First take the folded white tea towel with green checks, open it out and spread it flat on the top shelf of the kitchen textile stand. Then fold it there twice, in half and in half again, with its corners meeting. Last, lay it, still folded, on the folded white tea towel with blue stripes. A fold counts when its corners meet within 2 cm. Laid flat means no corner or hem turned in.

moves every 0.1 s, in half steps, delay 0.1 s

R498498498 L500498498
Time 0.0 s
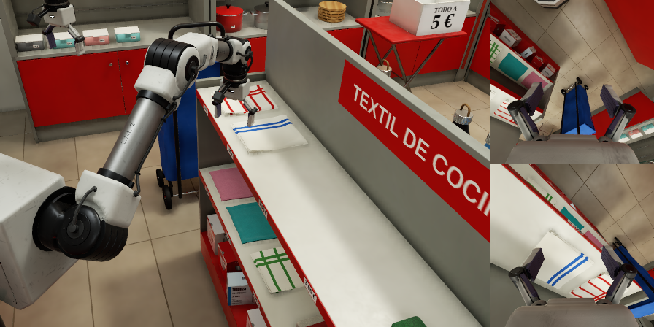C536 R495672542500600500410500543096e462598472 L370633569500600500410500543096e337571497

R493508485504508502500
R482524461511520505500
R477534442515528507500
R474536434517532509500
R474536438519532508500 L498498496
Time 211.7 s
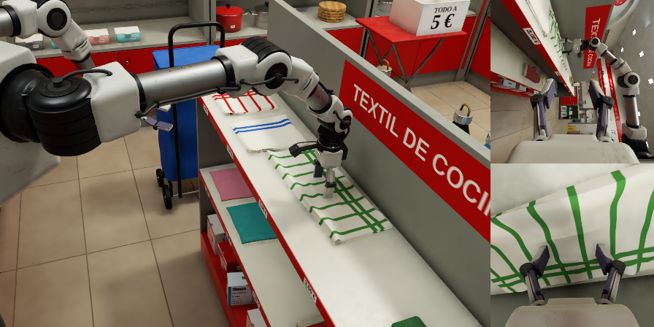C536 R558695496499600500483500599080e508591458 L446669539594505466500401485060e376594532

R496500498
R496500498
R496502498
hold
R496496498
hold
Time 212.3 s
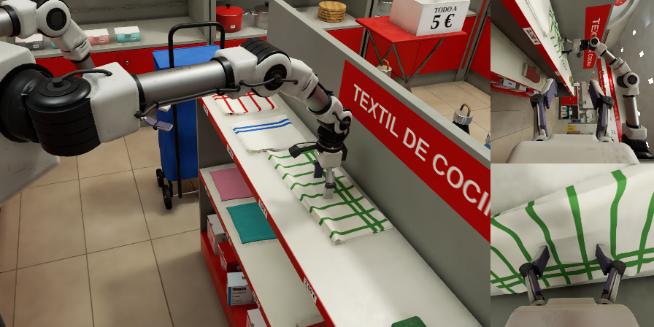C536 R558695496499600500483500599081e508592458 L445669539594505466500401485060e376594532

hold
hold
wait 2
R498498496
R498502496
R496504496502502498500
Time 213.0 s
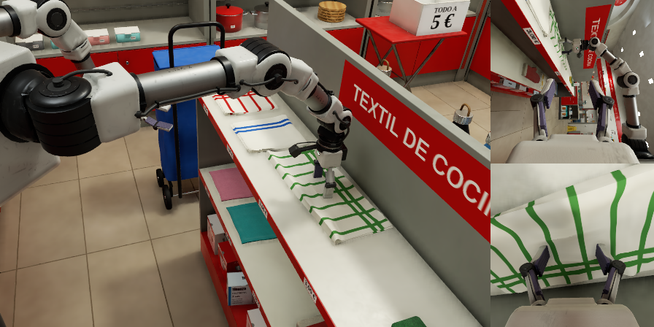C536 R558695496499600500483500599080e508591458 L446669539594505466500401485060e376594532

R491502493502510498500
R485502487500518498500
R474502482500526500500
R464502479500532500500
R456502476500538500497
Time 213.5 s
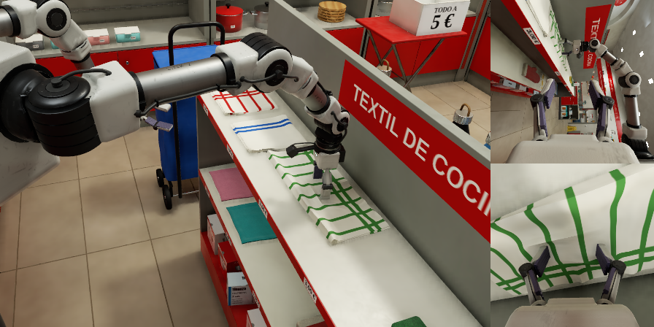C536 R556695495501600501493500600081e508588458 L446669539594505466500401485060e376594532

R451500474500540500509
R449500472498540502500
R451502474498540502500
R454500478500540502500
R458502482500534500500
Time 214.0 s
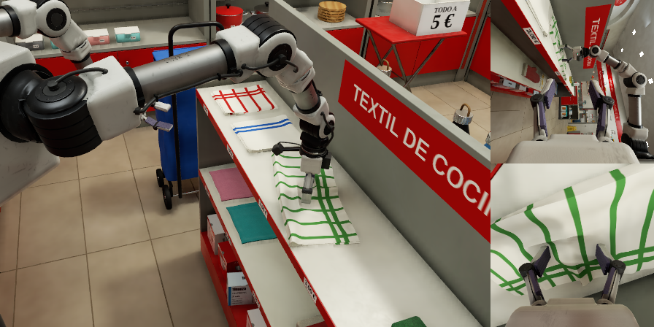C536 R546695489501600500525500597080e509579455 L446669539594505466500401485060e376594532

R473502488500522500500
hold
hold
hold
hold
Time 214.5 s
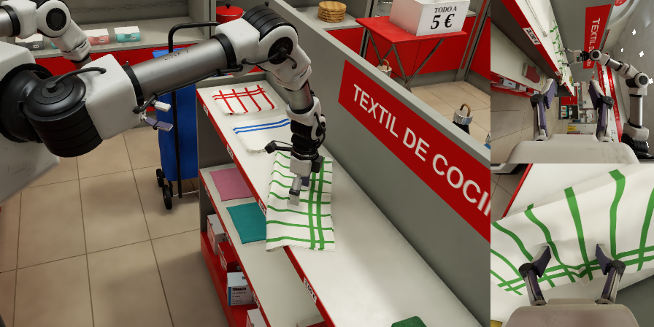C536 R541695487501600501540499591080e509576454 L446669539594505466500401485060e376594532

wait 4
R492500497498504502500
R477502494498516502500
R465502493498528502500
R459502494498536502500
R462500497498538502500
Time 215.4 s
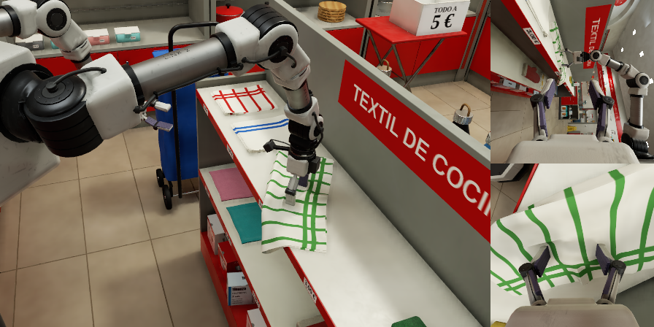C536 R538695487500600500549500587081e509574454 L446669539594505466500401485060e376594532

R466500499498538502500
R468502501500538500500
R470502503500540500500
R472500505500538500500
R476500506498538502500
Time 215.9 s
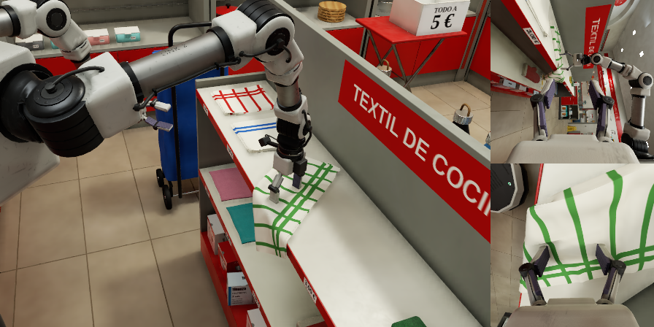C536 R531695488500600500574500568081e507572456 L446669539594505466500401485060e376594532

R481500508500538502500
R485502507500540500500
R487500509500540500500
R489500509500538500500
R491500511500538502500
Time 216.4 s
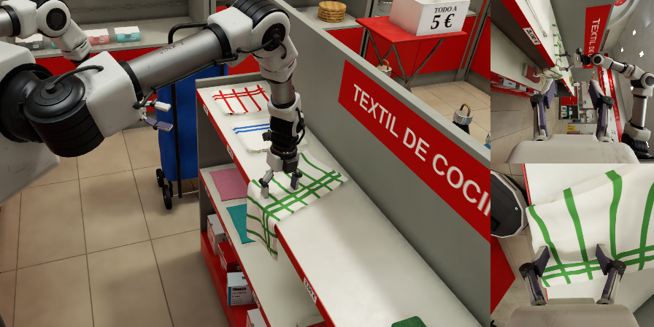C536 R527695490500600500591500540081e505571458 L446669539594505466500401485060e376594532

R493502511500538500500
R495502511500540500500
R495502509500540500500
R497500508500534502500
R496500504500522500500
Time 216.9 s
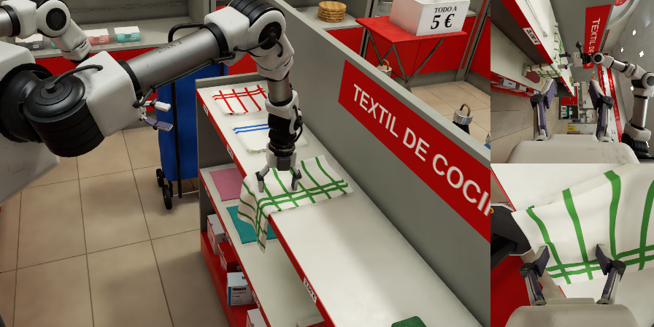C536 R527695493500600500600500509081e503572461 L445669539594505466500401485060e376594532

hold
hold
hold
hold
hold
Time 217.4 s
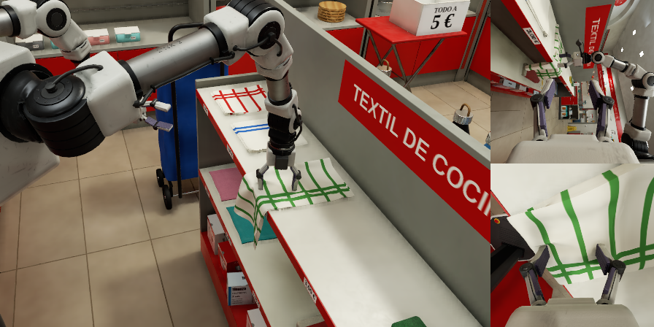C536 R526695494500600500600500500080e503572461 L446669539594505466500401485060e376594532

hold
hold
hold
hold
hold
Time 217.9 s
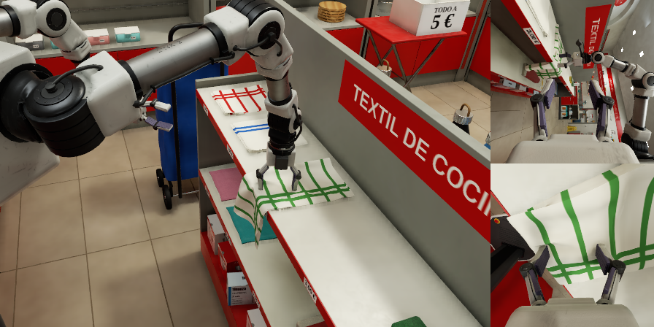C536 R526695494500600500600500500081e503572461 L446669539594505466500401485060e376594532

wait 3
R498488498
R496472496502498504500
R493458493513492513500
R489450485526486526500
R484454477537484531500
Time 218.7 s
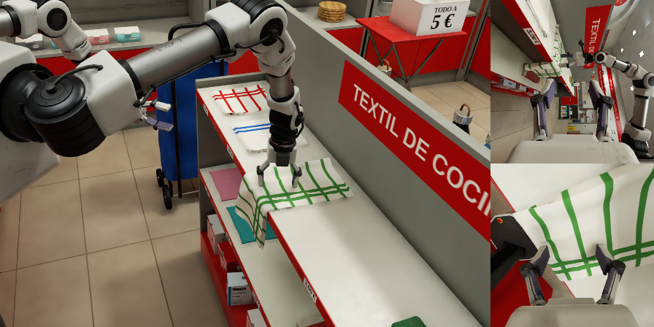C536 R526691494496600503600504502080e504568458 L446669540594505466500401486060e376594532

R481460470543486532492
R477470464549490530500
R474476458553492529484
R470484453556496525500
R469488449558500521477
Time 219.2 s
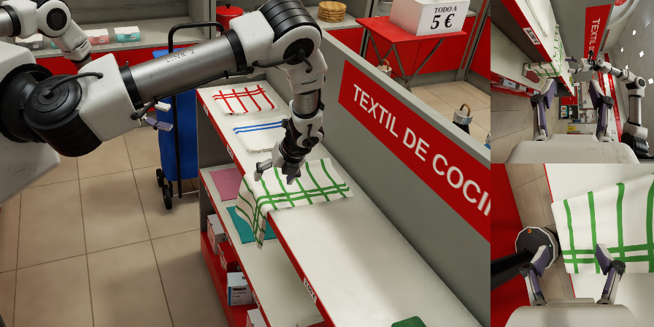C536 R522683487471589536595524518080e517566431 L446669539594505466500401485060e376594532

R465494447560504515500
R463500445557506509488
R457506444555510503500
R455510442550514495493
R455512442541516488500
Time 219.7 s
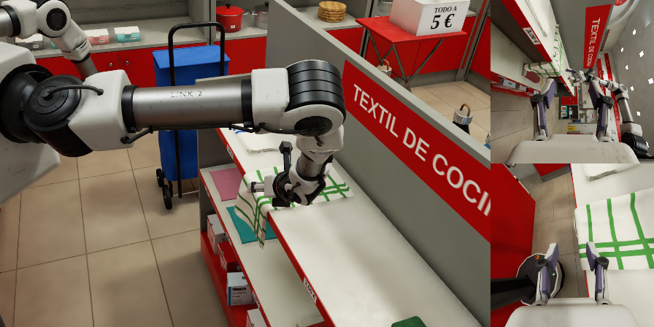C536 R513683473466555576594522526046e524584393 L446669539594505466500401485060e375594532

R457516442534516481500
R463518447528512471500
R470520453520510460500
R478526460511504449500
R485532465505498439500
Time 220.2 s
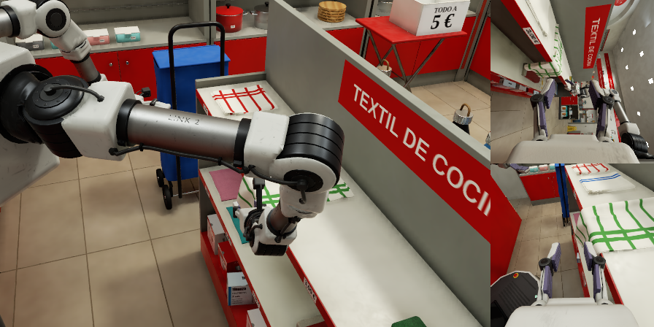C536 R504688460486540591598494518042e523593385 L446669539594505466500401485060e375594532

R489538469496490432500
R491544473490486429500
R492548477488482429500
R492548481486478429500
R495546484486476429500
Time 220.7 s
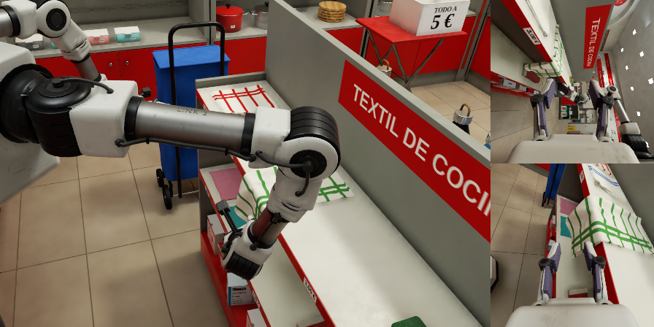C536 R503697453501546589581448526042e524597399 L446669539594505466500401485060e375594532

R495544488486476429500
R497542492486476431500
R498542496488474431500
R502540498490472433500
R504538502492472432500
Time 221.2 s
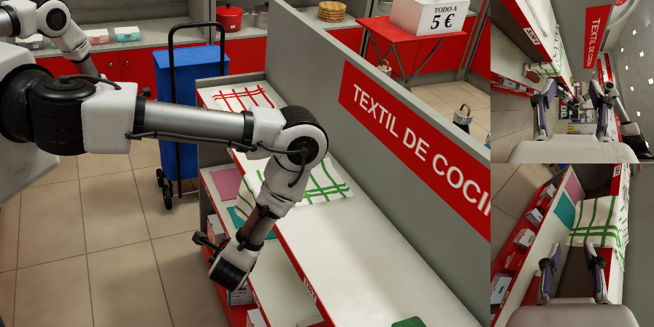C536 R502708450513552584533417546042e522608419 L446669539594505466500401485060e375594532

R508536503494472430500
R511534505494472430500
R512532505496472432500
R512530505498474432500
R515528509500474430500
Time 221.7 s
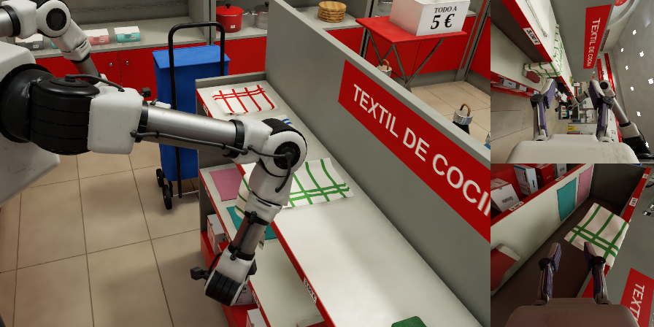C536 R505718451521547586472419551042e515622432 L446669539594505466500401485060e375594532

R515524513502474432500
R518522522506474431500
R517520531510474431500
R516516543512476431500
R514512545512478435500
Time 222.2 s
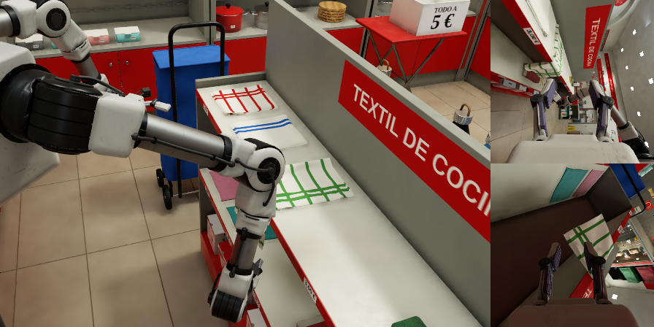C536 R510725456523528593418454534042e504640438 L446669539594505466500401485060e375594532

R507506533510486457500
hold
hold
hold
hold
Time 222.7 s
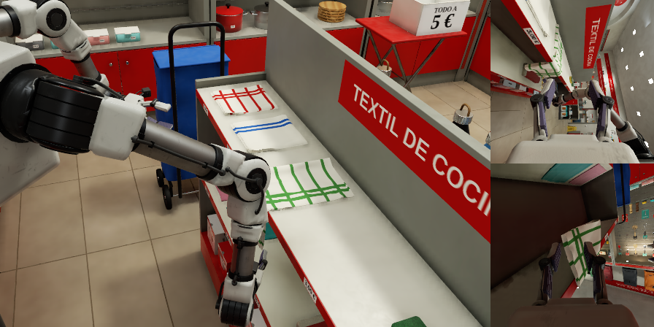C536 R511726462521517596407475525042e500644439 L446669539594505466500401485060e376594532

R500498500
R502500500
hold
R500498500
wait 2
R507496509496488498508
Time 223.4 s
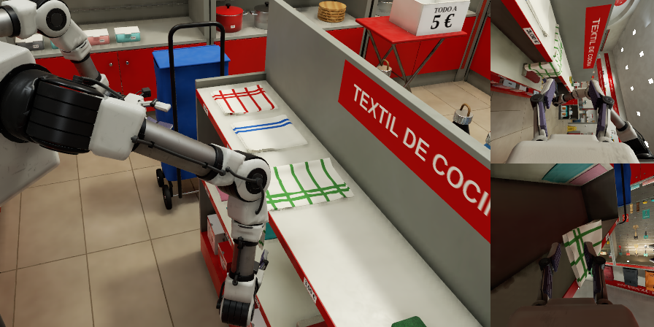C536 R512726462521517596407474525042e500644439 L446669539594505466500401485060e376594532

R518496522492478499500
R519498536492478497500
R510504543492484499500
R502506544496490498500
R502506540498496500494
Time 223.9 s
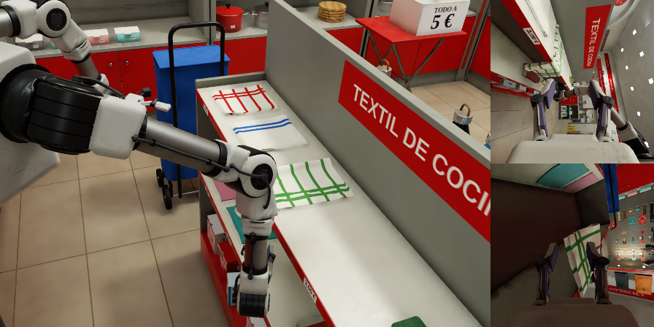C536 R515727468509522597404476514050e503640439 L446669539594505466500401485060e375594532

R500504526
R499502514500500500475
R499500506
R498498502500500500468
R498498502
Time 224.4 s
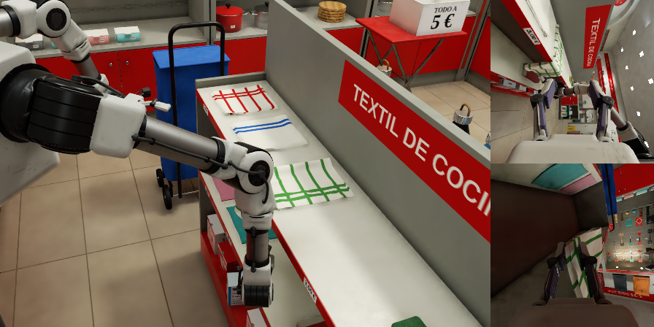C536 R516728474507522597404476512020e502641441 L446669539594505466500401485060e376594532

R498498502
hold
R498494500
hold
hold
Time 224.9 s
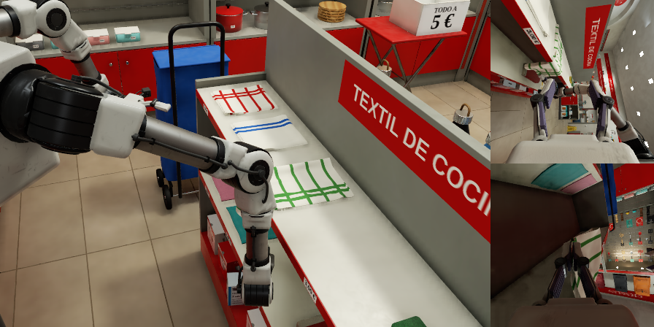C536 R516728475507523597404476512002e502640441 L446669539594505466500401485060e375594532

hold
hold
hold
hold
R479494492502508518500
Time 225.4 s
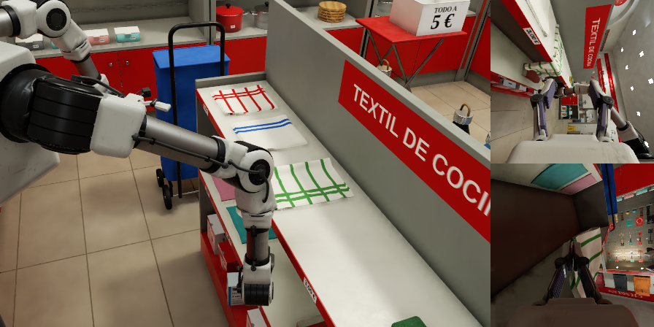C536 R516728475507522597404476512002e502640441 L446669539594505466500401485060e375594532

R463490487501514536500
R452484484502516548500
R453478486505514550500
R453474486505516552500
R457472488507516552500
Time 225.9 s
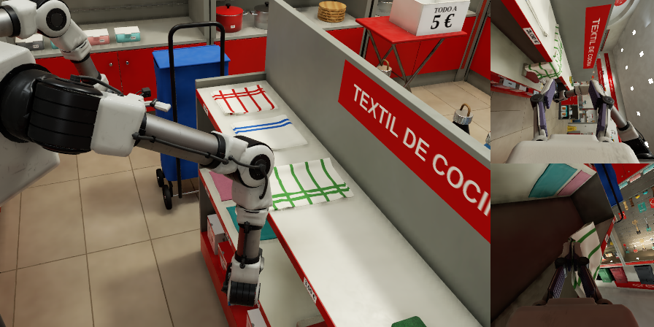C536 R508726472510524597416451521002e502638444 L446669539594505466500401485060e375594532

R459468490507516552500
R459464492507514550500
R459460494507514550500
R459456496507514550500
R460450502509516551500
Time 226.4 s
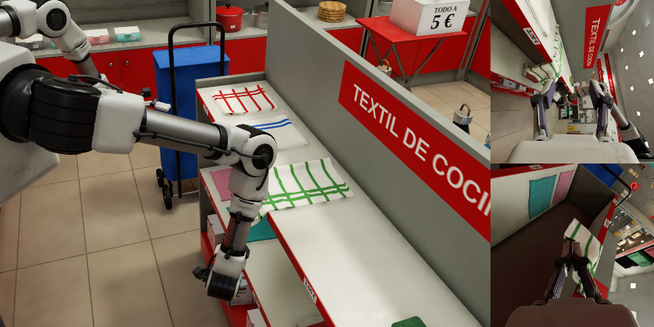C536 R498717470514525596451418529002e504631447 L446669539594505466500401485060e376594532

R460442506509516549500
R461438508509516549500
R465434509509516549500
R471432513509516551500
R477438514508514547500
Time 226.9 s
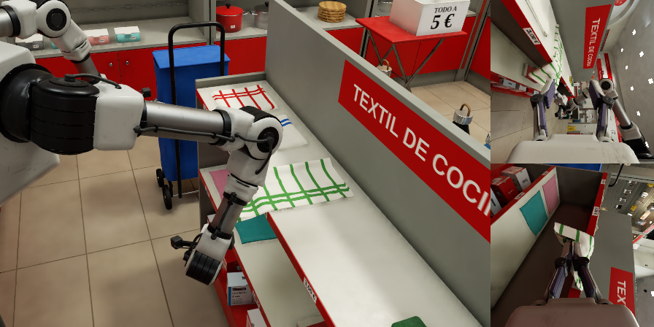C536 R490705471517526595490405528002e506623450 L446669539594505466500401485060e376594532

R487458511507508532500
hold
hold
hold
hold
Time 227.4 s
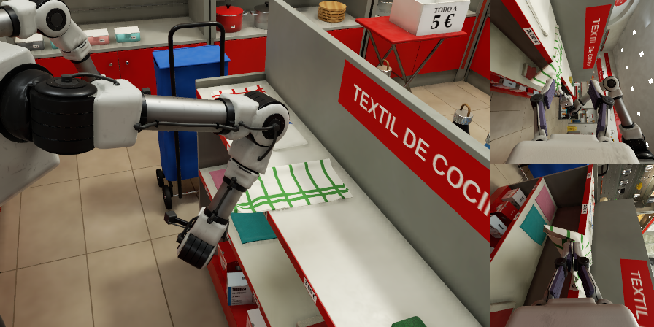C536 R487696473517526595513404524002e508616451 L446669539594505466500401485060e376594532

R496498498
R496486502501504508500
R499466510502508522500
R504448518503512532500
R510438523503514538500
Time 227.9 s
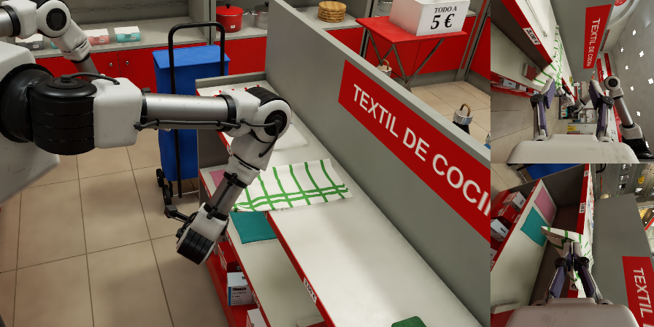C536 R487691475518528594525406523002e511611450 L446669539594505466500401485060e376594532

R516436527503514538500
R521436528504512540500
R527438530503512538500
R531440529504514540500
R533448527503514538500
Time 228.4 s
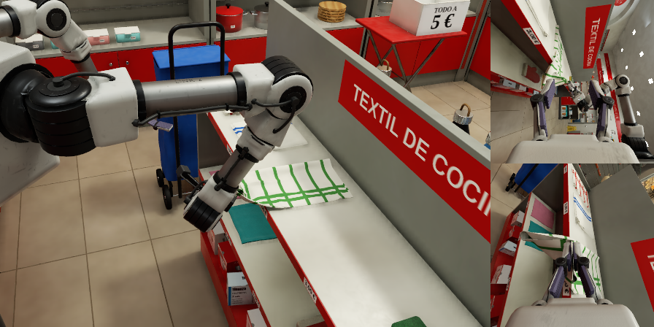C536 R493677482520532593557419515002e518590439 L446669539594505466500401485060e376594532

R535456527503514538500
R543464526503514538500
R555470529501514538500
R565474532501514538500
R576478537501516538500
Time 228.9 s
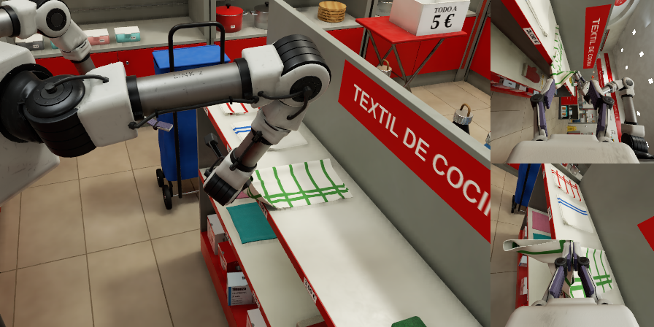C536 R505669490520536591581442505002e521577424 L446669539594505466500401485060e375594532

R584480539501516538500
R588482538499516538500
R587486534499516538500
R581490531499516536500
R582498523501518536500
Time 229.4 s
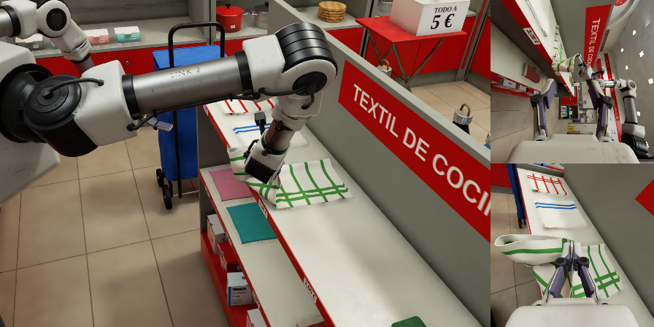C536 R525666498519541589595468495002e521571419 L446669539594505466500401485060e375594532

R588508514501520536500
R590522500499520536500
R591536488499520536500
R586544478499520536500
R580548473501520534500
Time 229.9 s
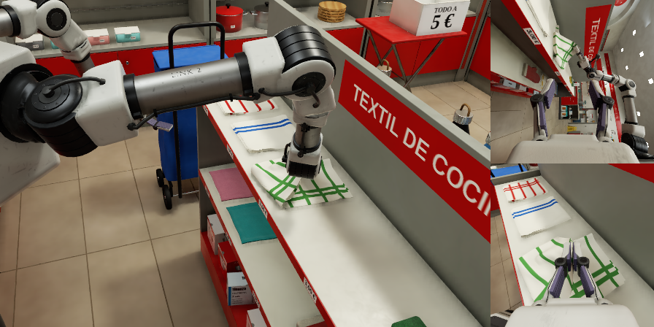C536 R547671500518546587598499480002e521573421 L446669539594505466500401485060e375594532

R570548470501518532500
R560550470501518530500
R550550471498516526500
R540548472498514524500
R524536476500510518500
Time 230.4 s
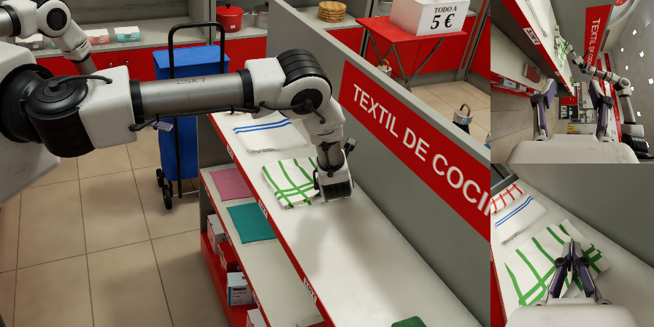C536 R565684492517551584590526466002e522587427 L446669539594505466500401485060e375594532

R509518485
hold
R494498499
hold
hold
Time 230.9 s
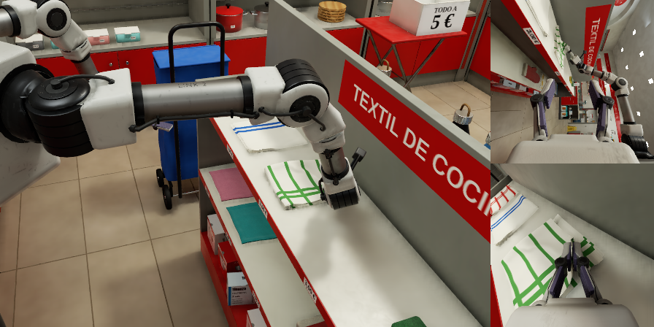C536 R566687491517552584588529464002e522589427 L446669539594505466500401485060e375594532

hold
R505502493500506504500
R513508489501510510500
R517510488499510512500
R515508491499506510500
R508504495
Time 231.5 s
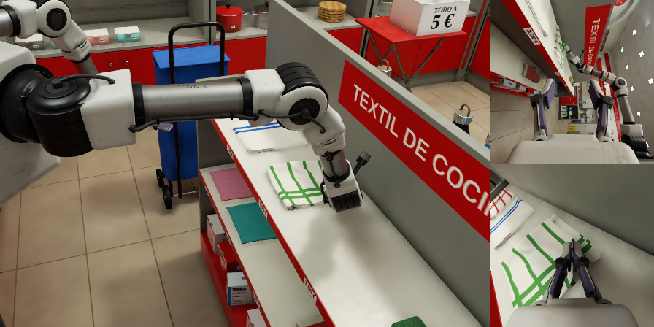C536 R569689489518553583585535459002e521592428 L446669539594505466500401485060e375594532

hold
hold
hold
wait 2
R496496496
hold
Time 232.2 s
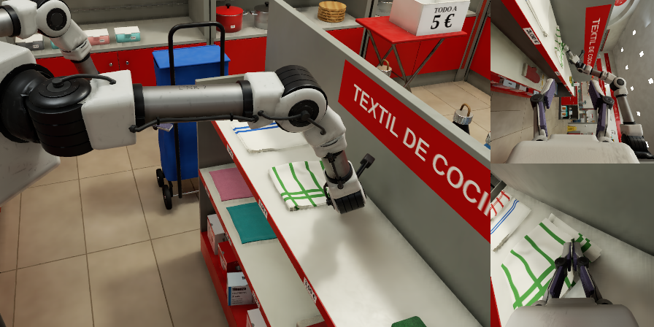C536 R570690489518553583584536459002e521593428 L446669539594505466500401485060e375594532

hold
hold
R489480507502498496500
R479464516501496494500
R480454518503496492500
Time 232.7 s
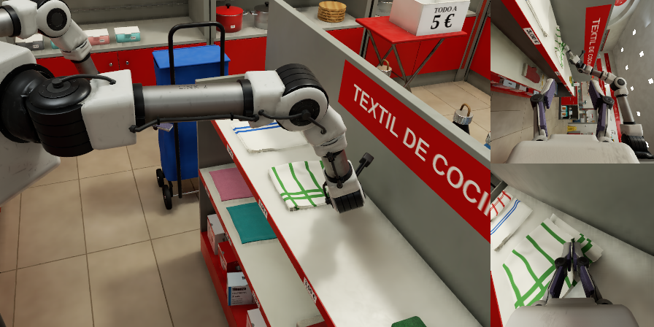C536 R568687490519552583585534460002e522590427 L446669539594505466500401485060e375594532

R486454517503494492500
R499456516503496492500
R511464513501496494500
R522494498500500500500
R527528484499502506500
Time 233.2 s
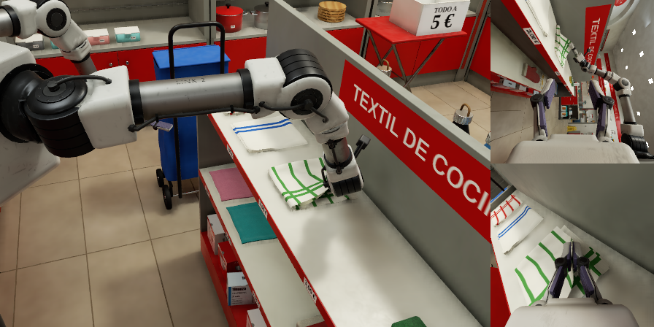C536 R569679493518550584588530463002e522585425 L446669539594505466500401485060e375594532

R520544476499504508500
R514540477499506506500
R508530479499506506500
R503522484499506506500
R499512490
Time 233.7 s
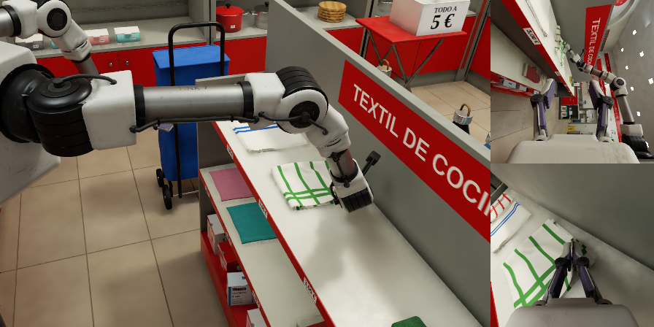C536 R574688489518552583585535460002e522593428 L446669539594505466500401485060e375594532

hold
hold
hold
R498496498500500500514
R500494496500500500522
hold
